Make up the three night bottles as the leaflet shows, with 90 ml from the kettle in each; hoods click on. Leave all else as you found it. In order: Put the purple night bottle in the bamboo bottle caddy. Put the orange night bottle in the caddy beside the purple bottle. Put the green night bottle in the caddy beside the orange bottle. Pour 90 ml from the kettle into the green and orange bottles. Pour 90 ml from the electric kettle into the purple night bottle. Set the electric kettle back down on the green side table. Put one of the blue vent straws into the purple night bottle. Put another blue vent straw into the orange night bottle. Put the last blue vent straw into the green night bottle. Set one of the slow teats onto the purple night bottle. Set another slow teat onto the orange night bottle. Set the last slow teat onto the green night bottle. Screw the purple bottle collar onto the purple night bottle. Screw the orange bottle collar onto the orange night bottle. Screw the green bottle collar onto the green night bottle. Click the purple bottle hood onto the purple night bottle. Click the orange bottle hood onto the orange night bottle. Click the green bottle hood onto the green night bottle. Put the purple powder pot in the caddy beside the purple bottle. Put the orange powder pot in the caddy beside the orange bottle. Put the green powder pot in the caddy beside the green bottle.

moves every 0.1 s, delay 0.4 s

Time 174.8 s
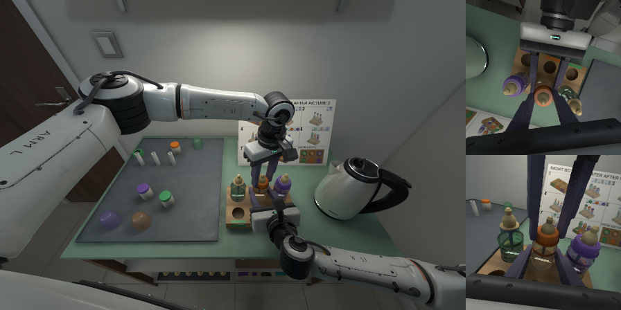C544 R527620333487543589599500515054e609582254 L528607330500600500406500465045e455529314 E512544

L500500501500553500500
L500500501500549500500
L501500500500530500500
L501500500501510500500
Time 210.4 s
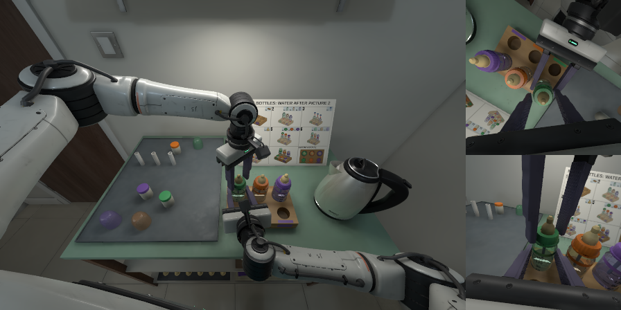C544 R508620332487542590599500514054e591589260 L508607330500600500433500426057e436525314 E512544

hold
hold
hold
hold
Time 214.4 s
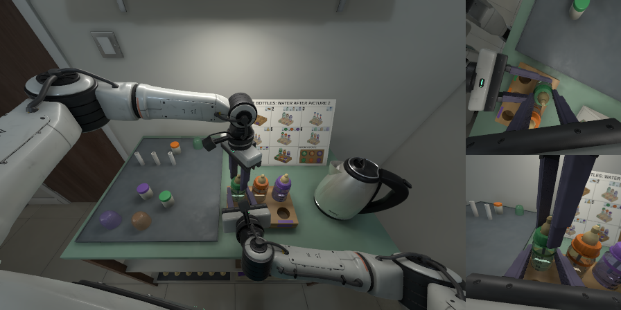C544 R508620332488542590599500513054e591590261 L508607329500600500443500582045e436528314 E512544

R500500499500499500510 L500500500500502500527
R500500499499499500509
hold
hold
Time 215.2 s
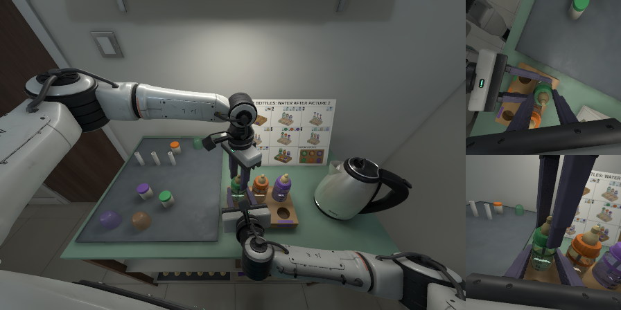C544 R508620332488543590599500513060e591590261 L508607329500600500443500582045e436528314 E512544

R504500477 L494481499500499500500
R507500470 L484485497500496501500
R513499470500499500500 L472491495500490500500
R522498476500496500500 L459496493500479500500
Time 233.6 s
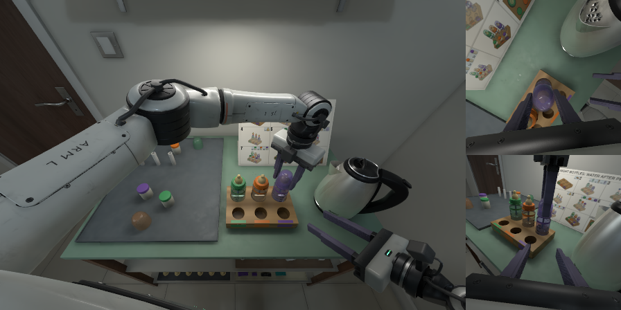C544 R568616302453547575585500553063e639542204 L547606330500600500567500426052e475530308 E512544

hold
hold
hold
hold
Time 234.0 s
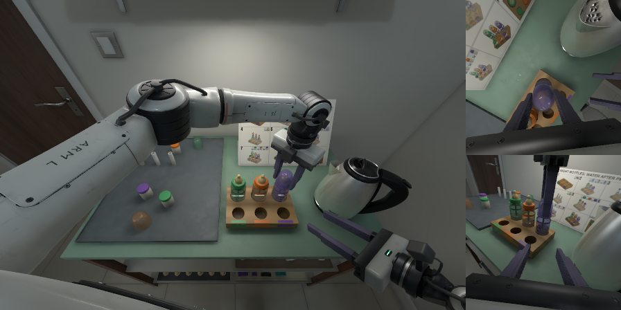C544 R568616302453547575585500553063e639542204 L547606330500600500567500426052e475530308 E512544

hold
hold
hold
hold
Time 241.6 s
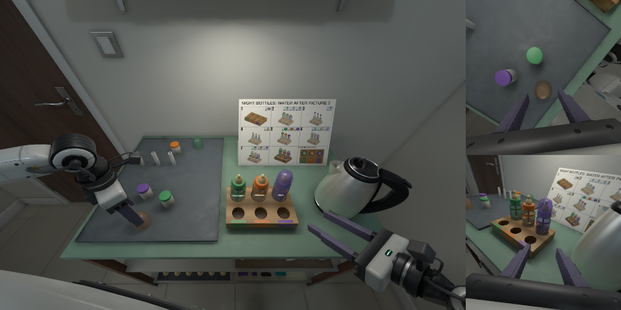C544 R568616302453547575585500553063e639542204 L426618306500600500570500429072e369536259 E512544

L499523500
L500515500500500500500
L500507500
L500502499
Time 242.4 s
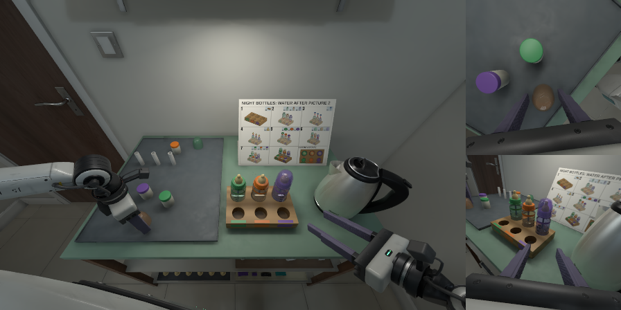C544 R568616302453547575585500553063e639542204 L425633306500600500570500429072e371537263 E512544

hold
hold
hold
hold
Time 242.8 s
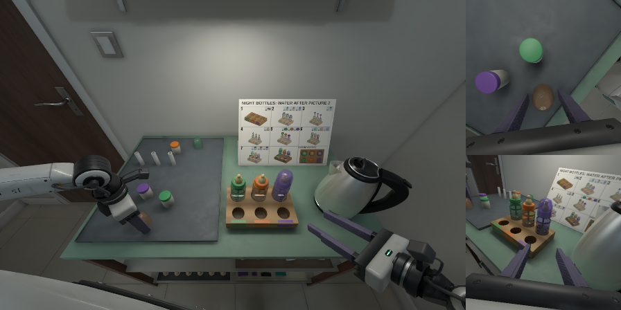C544 R568616302453547575585500553063e639542204 L425633306500600500570500429072e371537263 E512544

hold
hold
hold
hold
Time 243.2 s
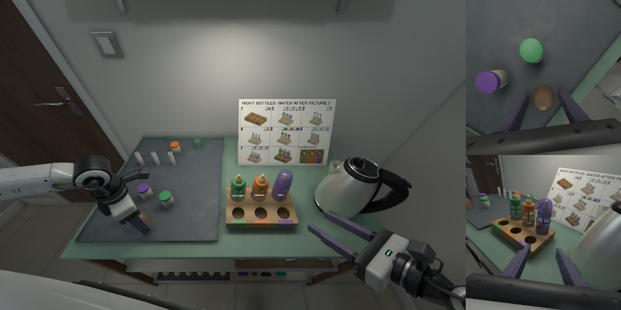C544 R568616302453547575585500553063e639542204 L425633306500600500570500429072e371537263 E512544

L500500500500500500473
hold
hold
hold
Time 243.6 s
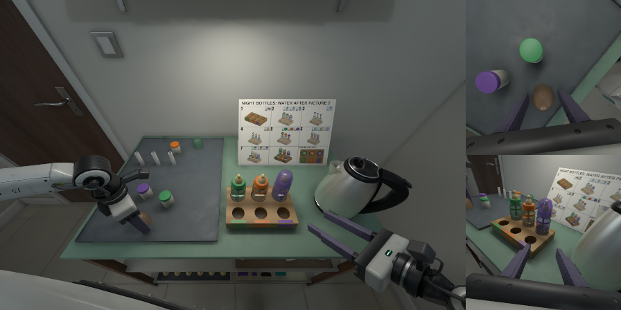C544 R568616302453547575585500553063e639542204 L425633306500600500570500429072e371537263 E512544

hold
hold
hold
hold
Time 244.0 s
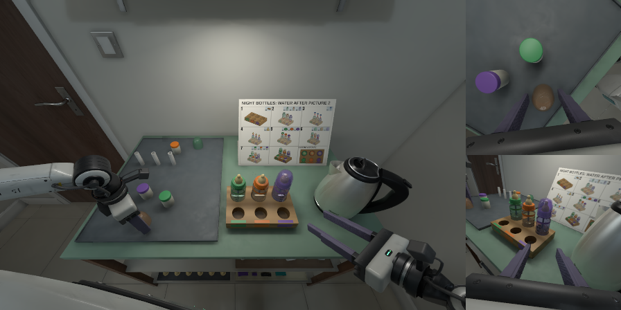C544 R568616302453547575585500553063e639542204 L425633306500600500570500429072e371537263 E512544

hold
hold
L501494500
L502481501
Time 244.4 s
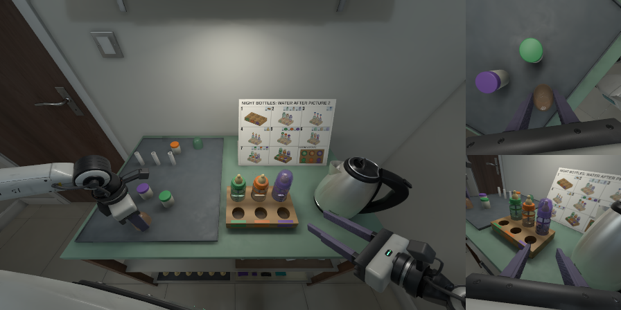C544 R568616302453547575585500553063e639542204 L425633306500600500570500429047e371537263 E512544

L508471502
L519468504
Re501500500 L530469507500501500500e511489527
L539470509
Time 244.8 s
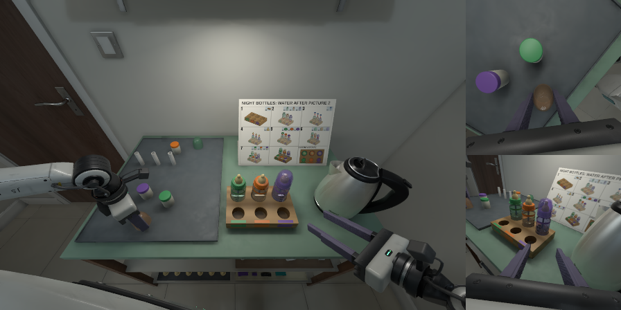C544 R568616302453547575585500553063e639542204 L425633306500600500570500429047e371537263 E512544

L543470510499501500500
L546473509499502500500
L547475510500502500500
L547476511500502500500
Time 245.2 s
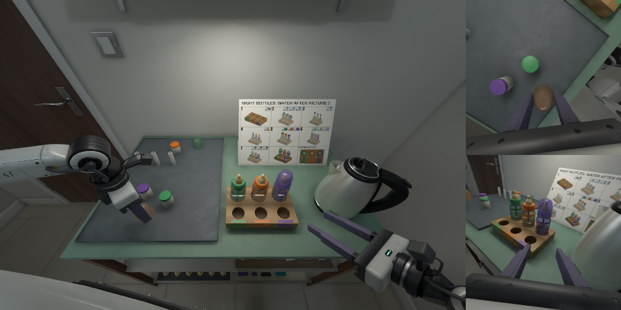C544 R568616302453547575585500553063e639542204 L434618308500600500570500429047e373535267 E512544

L548477511500502499500
L549479511500502499500
L549481511500502500500e544483529
L550483511500502500500e545484525
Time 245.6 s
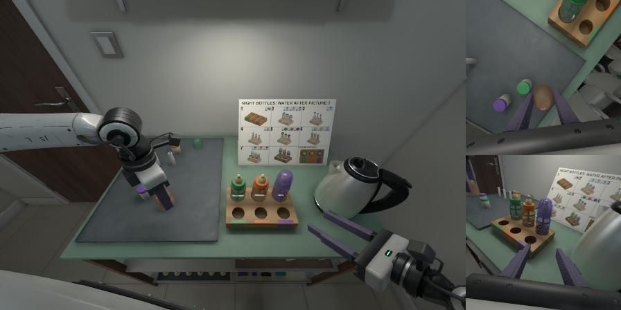C544 R568616302453547575585500553063e639542204 L454606313499600500568501427047e385527287 E512544

L551485511500502499500e546488521
L551487512500502499500
L552490512501502499500
L553494511501502499500
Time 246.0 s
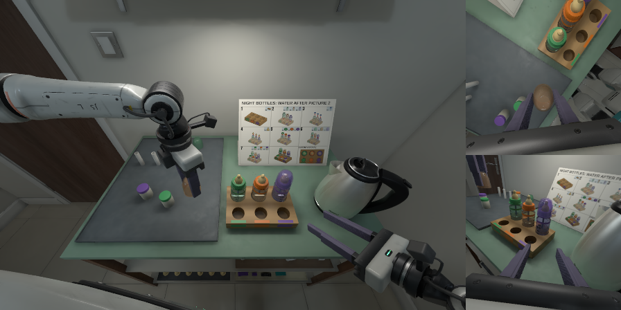C544 R568616302453547575585500553063e639542204 L475596318499600500566500425047e403520302 E512544

L551497512500502499500
L549500512500502499500
L545503511
L539506509501501500500
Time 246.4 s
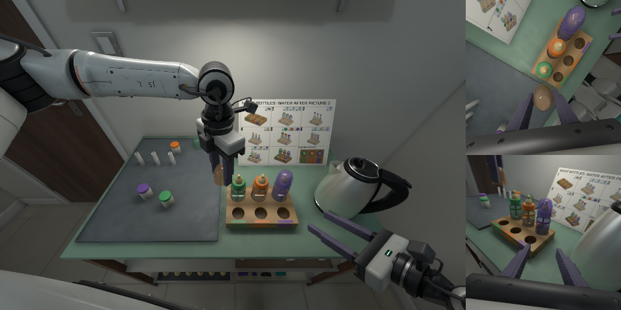C544 R568616302453547575585500553063e639542204 L499590323499600500564500423047e425516310 E512544

L527506507
L512504504
L502501502501500499500
hold
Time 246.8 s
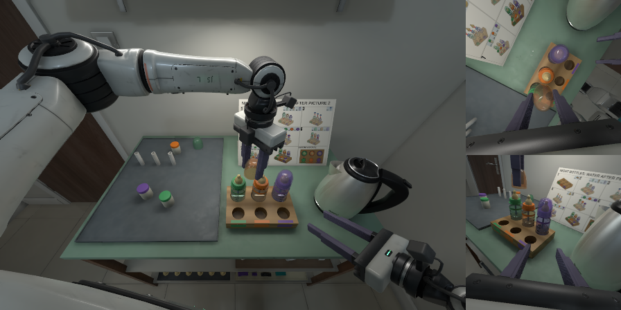C544 R568616302453547575585500553063e639542204 L521590328500600499562499421047e447518313 E512544

L499500501
hold
hold
L499500501
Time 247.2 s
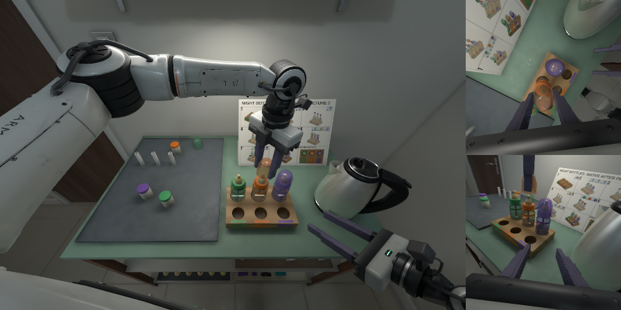C544 R568616302453547575585500553063e639542204 L528592329499600499561500421047e456519312 E512544

hold
hold
hold
hold
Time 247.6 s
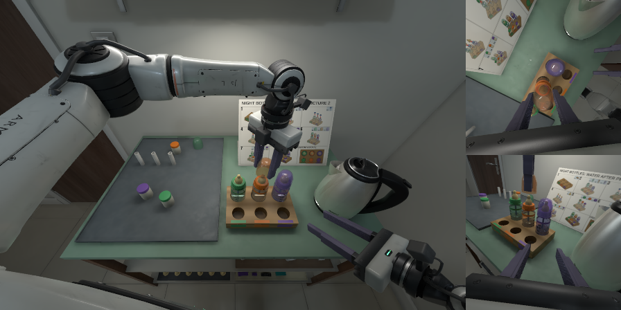C544 R568616302453547575585500553063e639542204 L528592330500600500561500421047e455519313 E512544

hold
hold
hold
hold
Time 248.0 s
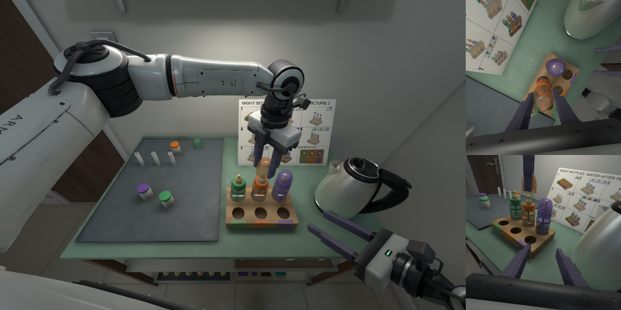C544 R568616302453547575585500553063e639542204 L528592330500600500561500421047e455519313 E512544

hold
L501510500500500500493
L501520500
L501524500
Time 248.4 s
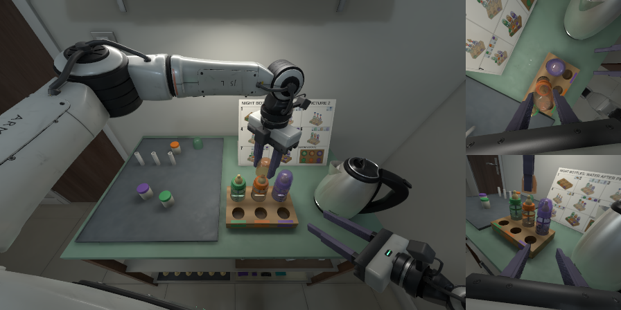C544 R568616302453547575585500553063e639542204 L528592330500600500561500421047e455519313 E512544

L500523500500500500504
L500519500
L500515500
L500509500500500500490
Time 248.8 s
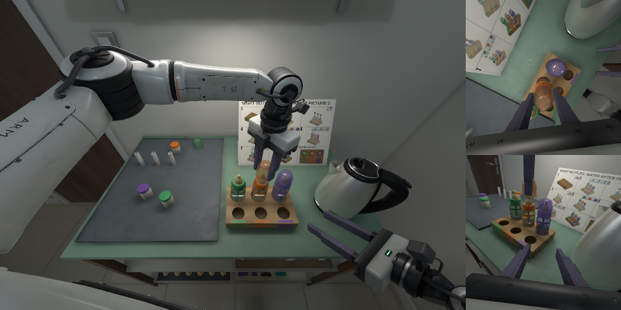C544 R568616302453547575585500553063e639542204 L528595330500600500561500421047e455521313 E512544

L500506500
hold
hold
hold
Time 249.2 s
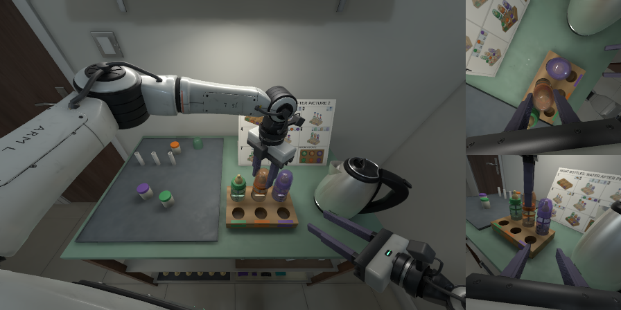C544 R568616302453547575585500553063e639542204 L528605330500600500561500421049e456526314 E512544

L499502501500500500500
hold
L500502500
L500502500
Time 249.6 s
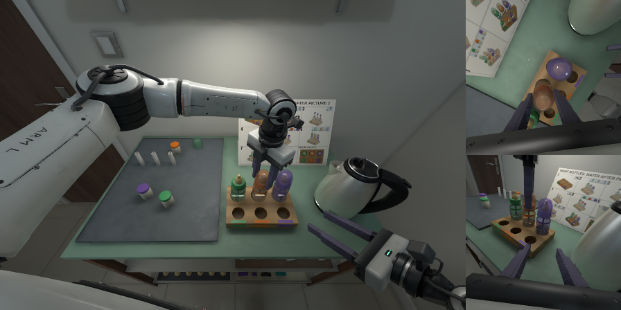C544 R568616302453547575585500553063e639542204 L528606330500600500561500421050e456526314 E512544

hold
hold
hold
hold
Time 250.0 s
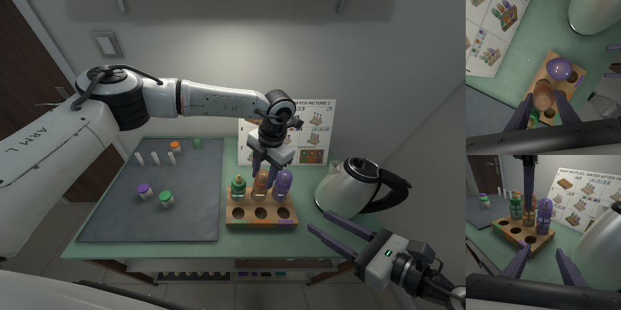C544 R568616302453547575585500553063e639542204 L528606330500600500561500421051e456527314 E512544

hold
hold
hold
hold
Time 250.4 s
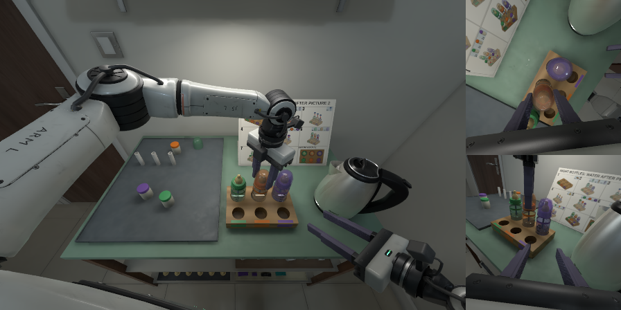C544 R568616302453547575585500553063e639542204 L528606330500600500561500421051e456526314 E512544

hold
hold
hold
hold
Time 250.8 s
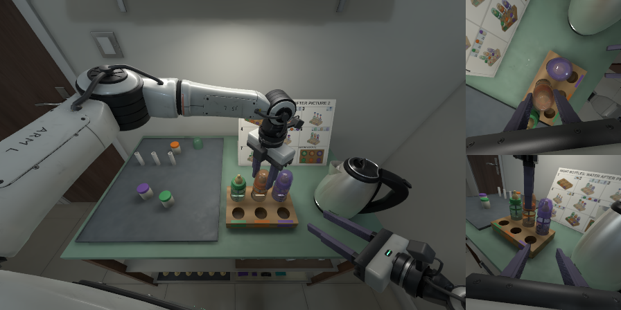C544 R568616302453547575585500553063e639542204 L528606330500600500561500421051e456526314 E512544

hold
L500506500
L500509500
L499512500
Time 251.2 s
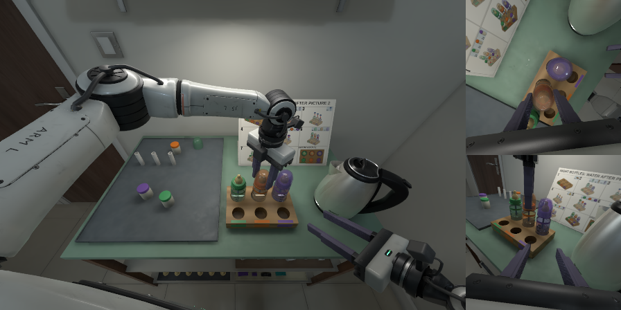C544 R568616302453547575585500553063e639542204 L528606330500600500561500421051e456526314 E512544

L499515501
L500517501
L500518501
L500519501
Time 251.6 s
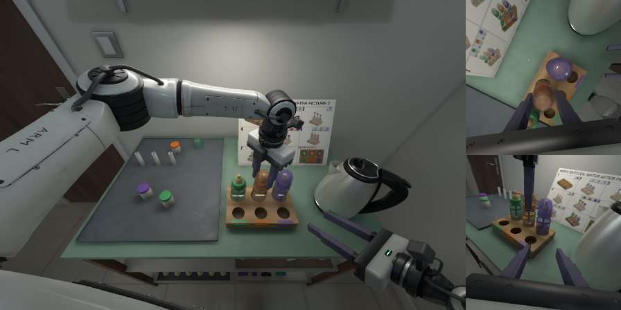C544 R568616302453547575585500553063e639542204 L528606330500600500561500421051e456527314 E512544

hold
L499514501
L499509500
L499504500
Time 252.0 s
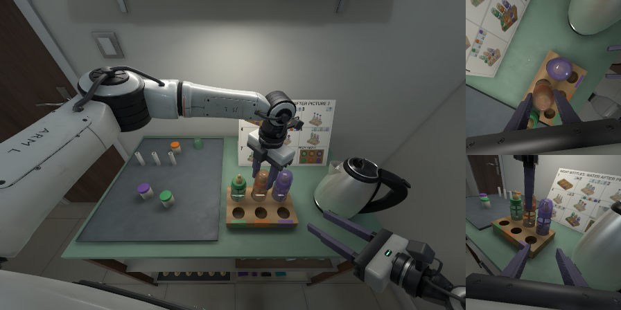C544 R568616302453547575585500553063e639542205 L528606331500600501562501421051e456527314 E512544

L499499500
L500497500
L500495500
hold
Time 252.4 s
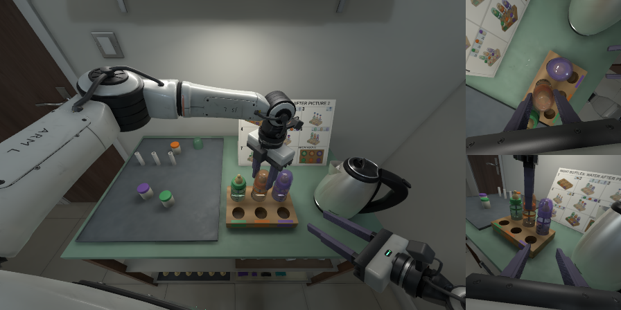C544 R568616302453547575585500553063e639542204 L528606330500600501562500421051e456527314 E512544

hold
hold
hold
hold
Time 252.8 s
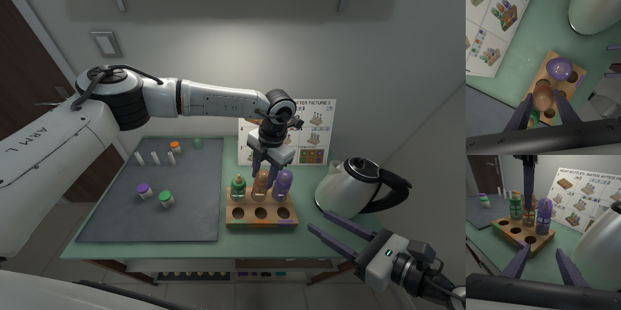C544 R568616302453547575585500553063e639541204 L528605330500600500561500421051e456526314 E512544

hold
hold
hold
hold
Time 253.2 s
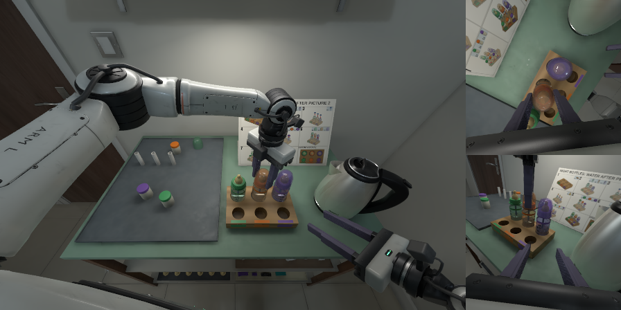C544 R568616302453547575585500553063e639542204 L528605330500600500561500421051e456526314 E512544

hold
L500501500
L500503500
L500504500
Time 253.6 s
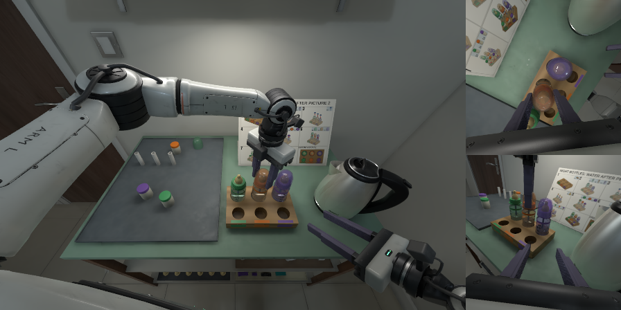C544 R568616302453547575585500553063e639542204 L528605330500600500561500421051e456526314 E512544

L500503500
hold
hold
hold
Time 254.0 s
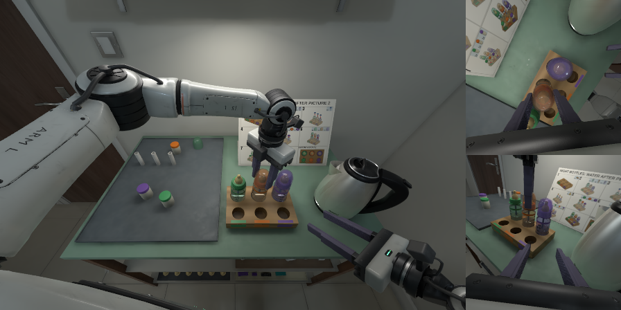C544 R568616302453547575585500553063e639542204 L528606330500600500561500421051e456527314 E512544

hold
hold
hold
hold
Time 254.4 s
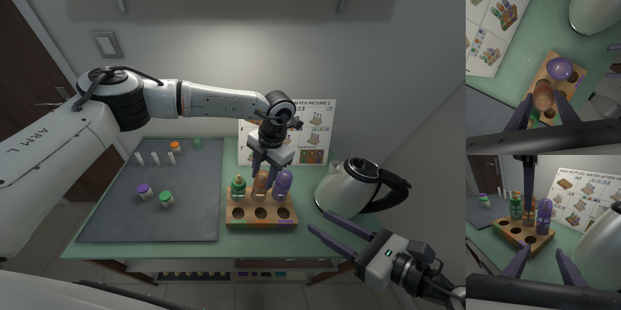C544 R568616302453547575585500553063e639542204 L528606330500600500561500421051e456527314 E512544

L500501500500500500521
hold
hold
hold
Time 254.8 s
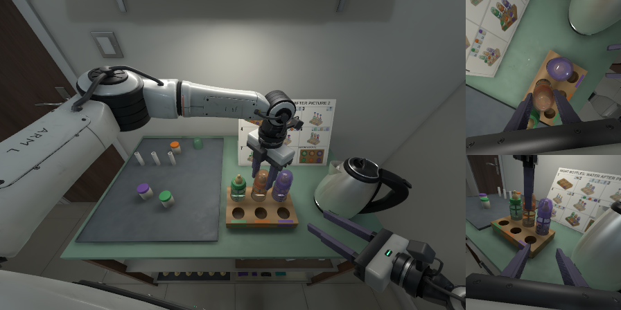C544 R568616302453547575585500553063e639542204 L528606330500600500561500421051e456527314 E512544

hold
hold
L500495500
L500480500
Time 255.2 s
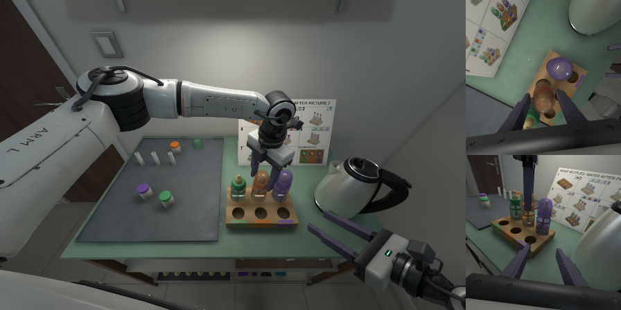C544 R568616302453547575585500553063e639542204 L528606330500600500561500421063e456527314 E512544

L499468501e498479497
L497468502e496480497
L493475506500499499500
L487483512501498499500
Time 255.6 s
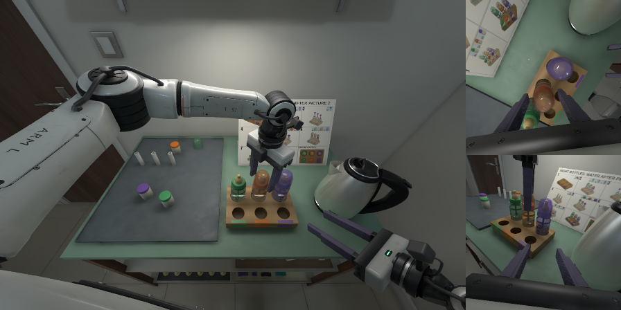C544 R568616302453547575585500553063e639542204 L528606330500600500561500421072e456527314 E512544

L480490518502497498500
L472497526503495496500
L467502534505493494500
L465507537506491493500
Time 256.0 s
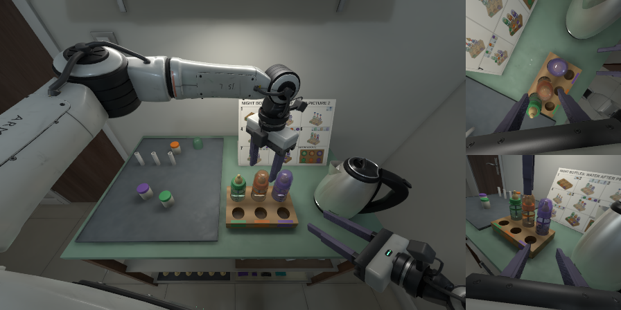C544 R568616302453547575585500553063e639542204 L526593331501600500562500422072e453519313 E512544

L465510537507490493500
L466512538508490494500
L467513539508490494500
L467514539508489493500
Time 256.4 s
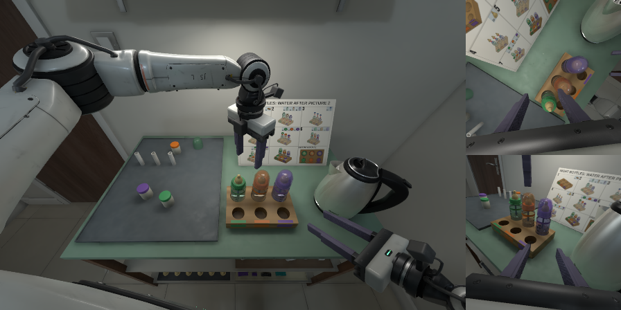C544 R568616302453547575585500553063e639542204 L517590341505600505567500425072e440519313 E512544

L466514538509489494500
L466514538509490494500
L467515538509490495500
L466516539510489495500e482510493
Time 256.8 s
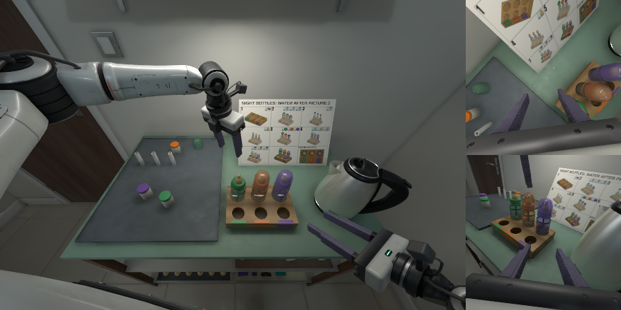C544 R568616302453547575585500553063e639542204 L501595357514598517577500436072e424523311 E512544

L466516539510489495500e486508494
L466516538510490496500e488513495
L467516536510490497500e491515496
L468516535510490497500e495512497
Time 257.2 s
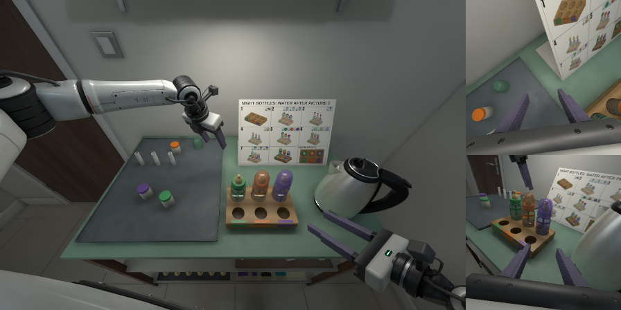C544 R568616302453547575585500553063e639542204 L486601375519593532586500450072e413529308 E512544

L470516532509492497500
L474514528506494498500
L480511521503497499500
L491505511
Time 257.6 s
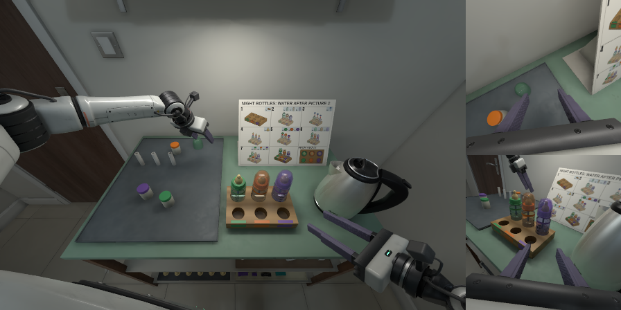C544 R568616302453547575585500553063e639542204 L469610394518585550594500466072e407534306 E512544

L498501503
hold
hold
hold
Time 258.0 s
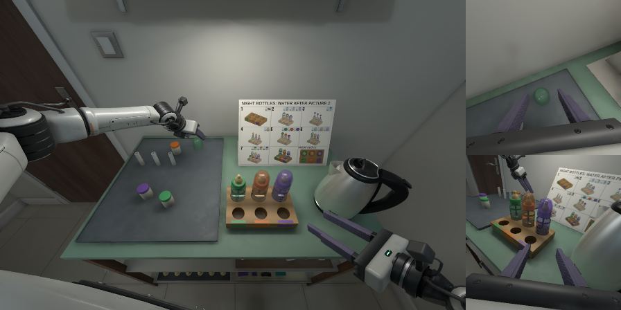C544 R568616302453547575585500553063e639542204 L457616406516579559597500475072e408540306 E512544

hold
hold
L501500499
hold
